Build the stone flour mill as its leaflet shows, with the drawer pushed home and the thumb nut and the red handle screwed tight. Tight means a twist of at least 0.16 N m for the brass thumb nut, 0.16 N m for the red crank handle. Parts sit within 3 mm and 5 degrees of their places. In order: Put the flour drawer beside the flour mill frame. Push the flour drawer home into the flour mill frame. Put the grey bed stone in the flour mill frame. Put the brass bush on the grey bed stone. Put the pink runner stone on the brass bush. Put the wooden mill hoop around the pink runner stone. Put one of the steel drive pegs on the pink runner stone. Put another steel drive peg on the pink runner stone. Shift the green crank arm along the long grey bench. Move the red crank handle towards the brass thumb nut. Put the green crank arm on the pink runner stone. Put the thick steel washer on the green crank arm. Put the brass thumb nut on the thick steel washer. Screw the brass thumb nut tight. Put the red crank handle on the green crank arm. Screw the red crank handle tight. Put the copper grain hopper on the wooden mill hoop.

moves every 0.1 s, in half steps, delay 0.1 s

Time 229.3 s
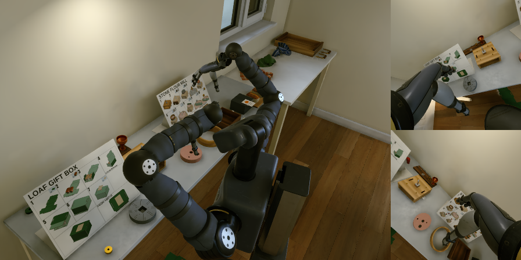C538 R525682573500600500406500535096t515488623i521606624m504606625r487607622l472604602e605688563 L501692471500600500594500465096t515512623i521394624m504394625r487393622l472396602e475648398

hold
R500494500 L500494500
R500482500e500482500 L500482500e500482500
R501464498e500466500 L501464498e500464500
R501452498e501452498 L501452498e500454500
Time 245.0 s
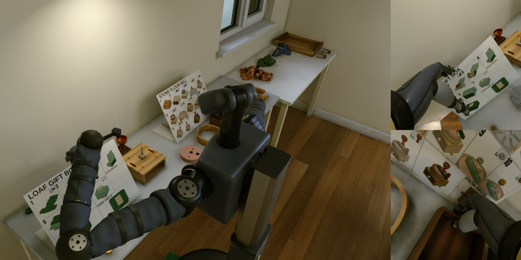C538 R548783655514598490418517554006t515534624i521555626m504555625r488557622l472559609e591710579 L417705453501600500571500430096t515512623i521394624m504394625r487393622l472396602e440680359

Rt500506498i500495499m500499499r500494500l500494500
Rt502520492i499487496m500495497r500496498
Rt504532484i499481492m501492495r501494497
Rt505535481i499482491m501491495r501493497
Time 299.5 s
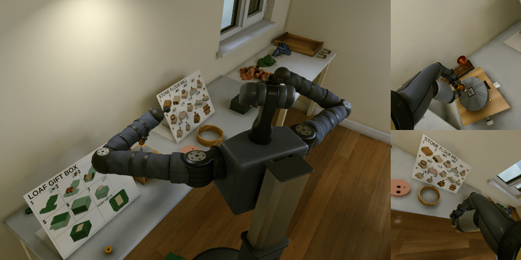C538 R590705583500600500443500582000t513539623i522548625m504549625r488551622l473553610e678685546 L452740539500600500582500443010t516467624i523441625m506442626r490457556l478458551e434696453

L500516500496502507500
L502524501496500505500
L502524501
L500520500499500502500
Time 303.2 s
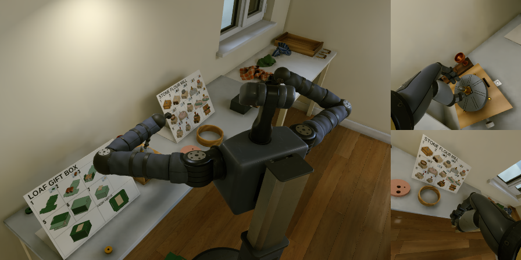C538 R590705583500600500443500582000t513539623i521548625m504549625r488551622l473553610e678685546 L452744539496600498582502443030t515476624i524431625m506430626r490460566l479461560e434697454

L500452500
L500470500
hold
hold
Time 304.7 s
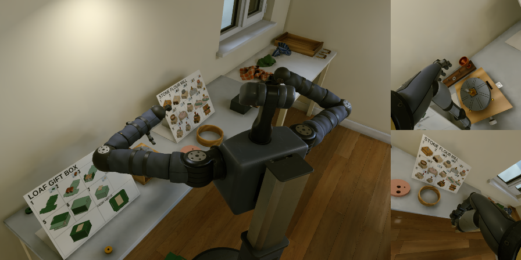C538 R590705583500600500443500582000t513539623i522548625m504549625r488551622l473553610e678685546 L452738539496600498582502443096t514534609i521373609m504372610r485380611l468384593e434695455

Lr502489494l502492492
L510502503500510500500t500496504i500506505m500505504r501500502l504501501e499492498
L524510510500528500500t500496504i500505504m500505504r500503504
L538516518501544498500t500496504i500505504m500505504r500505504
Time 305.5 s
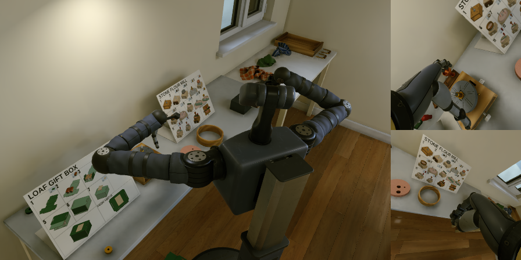C538 R590705583500600500443500582000t513539623i521548625m504549625r488551622l473553610e678685546 L464743544496600499546501411096t515530612i521377612m504375612r487376610l471380589e434696453

L557526526501568498500t500496502i500503501m500502501e501506504
L557524526501568498500t500501499i500501500m500501500e502502513
L557524526501566498500t500498501i500501501e504502522
L557526526501566496500t500496502i500501501m500501500
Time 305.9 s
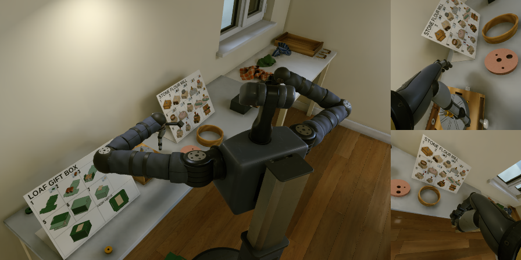C538 R590705583500600500443500582000t513539623i521548625m504549625r488551622l473553610e678685546 L476748549497600500499500400096t515528613i521378612m504376613r487376610l471380589e435697455

L556526528501566496500t500493504i500503502m500502501
L556524528501566498500
L557524526501566498500
L557526526501566498500t500506497i500497499m500498500
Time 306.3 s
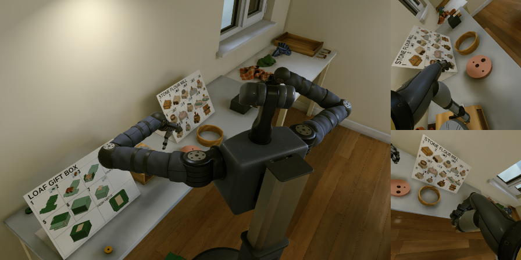C538 R590705583500600500443500582000t513539623i521548625m504549625r488551622l473553610e678685546 L489754556499600501447501415096t515522617i521380614m504378613r487376610l471380589e438700466

L557524526500566500500t500508496m500499501
L557522526500566500500
L557520526500568500500
L557518526500568500500
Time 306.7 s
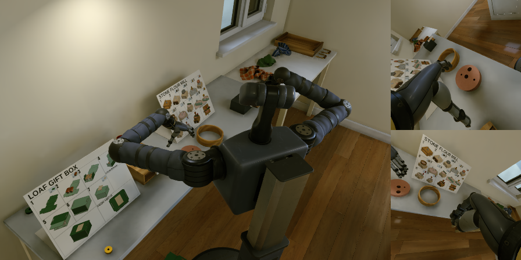C538 R590705583500600500443500582000t513539623i521548625m504549625r488551622l473553610e678685546 L502759561500600501413500451096t515529613i521377613m504377614r487376610l471380589e445706481

L558514528500566500500
L551524524498560499500e559516573
L536542517500548500500e553516558
L522552509500534500500
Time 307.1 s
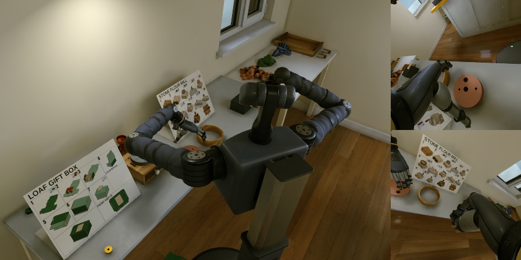C538 R590705583500600500443500582000t513539623i521548625m504549625r488551622l473553610e678685546 L512765566501600500400501492096t515529613i521377613m504377614r487376610l471380589e457710496

L510548503500520500500
L502532501500510500500
L498514499
hold
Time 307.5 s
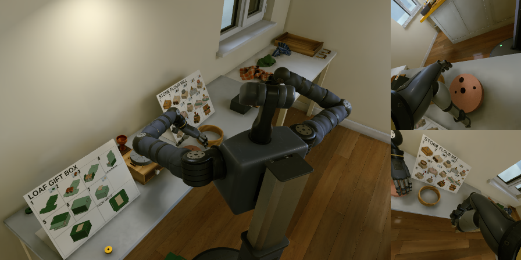C538 R590705583500600500443500582000t513539623i521548625m504549625r488551622l473553610e678685545 L514772566501600499400501502096t515529613i521377613m504377614r487376610l471380589e461713499

hold
hold
hold
L498520501501500502500
L496540501
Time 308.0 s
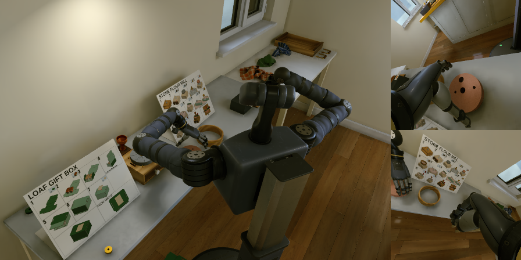C538 R590705583500600500443500582000t513539623i521548625m504549625r488551622l473553610e678685545 L513772566500600500400500502096t515529613i521377613m504377614r487376610l471380589e461713499

L496552501
L498550501
L502542501
L502530501
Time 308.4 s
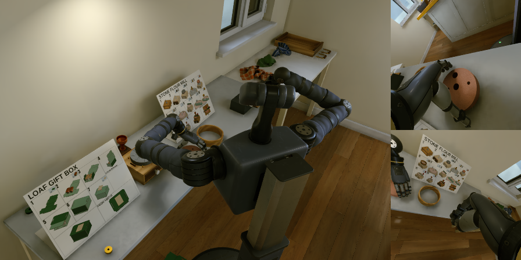C538 R590705583500600500443500582000t513539623i521548625m504549625r488551622l473553610e678685545 L513784567500600500400500502096t515529613i521377613m504377614r487376610l471380589e464719499

Ri500502500 L500516500
hold
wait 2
Lt500495503i500505504m500505504r500505504l501504504
hold
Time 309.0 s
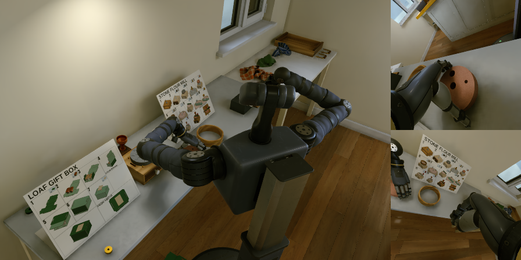C538 R590705583500600500443500582000t513539623i521548625m504549625r488551622l473553610e678685545 L513786567499600500400499502096t515529613i521378614m504377615r487377611l471381590e465720499

Li500506504m500506504r500505504l501504504
Li500506504m500506504r500505504l500505504
Li500506504m500506504r500505503l500505504
Lt500499501i500501500m500505503r500506503l500505504
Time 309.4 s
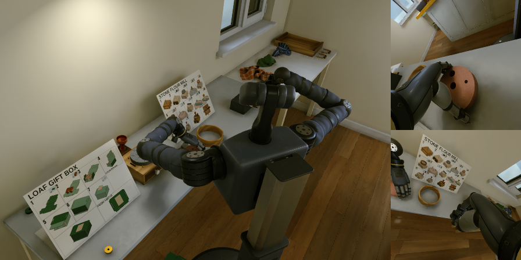C538 R590705583500600500443500582000t513539623i521548625m504549625r488551622l473553610e678685545 L513786567500600500400500502096t515524616i521384618m504385621r487384616l472388596e465720499

L498502499t500497502i500500499m500506503r500506503l500505504
Lt500496502m500503501l500505504
Lt500495503m500501500r500504503l500504503
Li500499500r500504502l500506504
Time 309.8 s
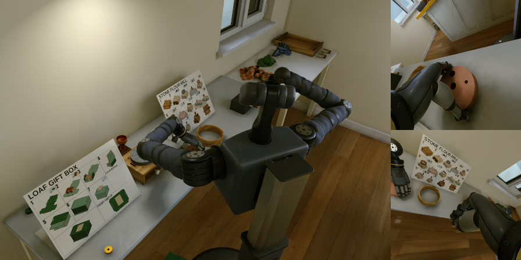C538 R590705583500600500443500582000t513539623i521548625m504549625r488551622l473553610e678685545 L513786567500600500400500502096t515521618i521384617m504387622r488389619l472392600e465720499

Ri501502500 Lt500497502r500504502l500505503
Lt500494502i500502501m500503501r500501500l500499499
Lt500479505i500510504m500508502r500502501
Lt501465505i499516505m500512502r500504501
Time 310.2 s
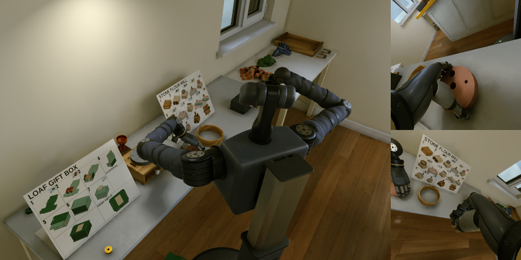C538 R590705583500600500443500582000t513539623i522548625m504549625r488551622l473553610e678685545 L513786567499600500400499502096t515517620i521384618m504386622r487390620l472395601e465720499

Lt501462504i499518505m500515502r501507502l500498499
Lm500516503r501509502
hold
Lr501508502
Lt500465503
L502494499500498500500
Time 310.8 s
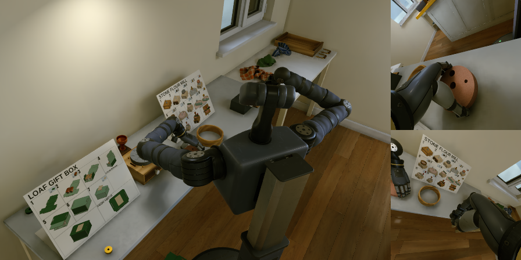C538 R590705583500600500443500582000t513539623i522548625m504549625r488551622l473553610e678685546 L513786567499600500400499503096t515513621i521386618m504386622r487390620l472393600e465720499

L502480499e490486499
L500460500e484476497
L498436501501496498500t496468502i499519506m501518502e478468495
L493420496501482498500
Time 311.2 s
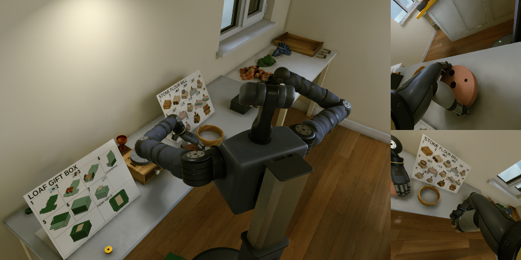C538 R590705583500600500443500582000t513539623i522548625m504549625r488551622l473553610e678685546 L513779567499600500400499501096t518512622i521384617m504385622r486389620l472393600e462716498

L484416491500460500500
L472420487500442500500t494468502m501519503r503509503
L469428484501434498500
L469430484502432499500e445456439
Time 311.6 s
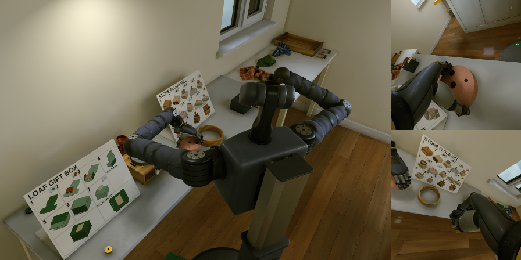C538 R590705583500600500443500582000t513539623i522548625m504549625r488551622l473553610e678685546 L508765565499600500405499470096t517512622i521384617m504385622r487389620l472393600e453710492

L472432483500432500500t495469502r502512503e454448446
Ri500502500 L472432483500432500500e463450451
L467436484501430498500e468454453
L464442483501430498500e474456456
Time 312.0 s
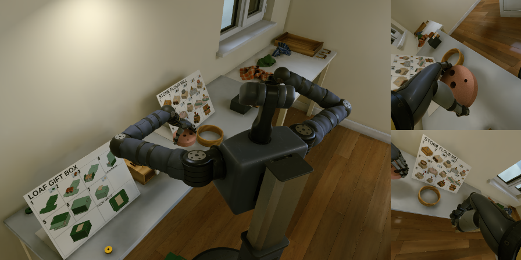C538 R590705583500600500443500582000t513539623i522548625m504549625r488551622l473553610e678685545 L502752562499600500431499428096t516512622i521384617m504385622r487389620l472393600e443701480

L460448479501430498500t494469502i499520506
L456452478500430500500
L453458477500430500500
L449466476500430500500
